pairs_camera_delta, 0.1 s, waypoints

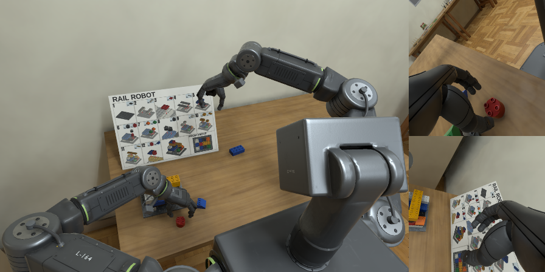R 23 -100 826, -4 77 64, -95 -22 20, 41, tips 13 13 105, 20 66 105, 5 67 105, -8 34 55, -18 33 50. L -77 258 834, -4 76 64, -99 3 -10, 48, tips 13 -9 104, 20 -69 105, 6 -69 105, -8 -34 56, -18 -33 50. Base. Camera 789, 4 -76 -64

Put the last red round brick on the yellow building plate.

R: position x=+0 y=+0 z=+0 rotation rx=+0.2 ry=+0.0 rz=+0.2 grip=+1 thumb thumb_x=+0 thumb_y=+0 thumb_z=+0 index index_x=-1 index_y=+0 index_z=+0 middle middle_x=+0 middle_y=+0 middle_z=+0 ring ring_x=+0 ring_y=+0 ring_z=+0 little little_x=+0 little_y=+0 little_z=+0 | L: position x=-1 y=+18 z=+13 rotation rx=+0.1 ry=+0.1 rz=+0.0 grip=-1 thumb thumb_x=+0 thumb_y=+0 thumb_z=+0 index index_x=+0 index_y=+1 index_z=+0 middle middle_x=+0 middle_y=+1 middle_z=+0 ring ring_x=+0 ring_y=+0 ring_z=-1 little little_x=+1 little_y=+0 little_z=+0 | base forward=+0 left=+0 turn_left=+0.0
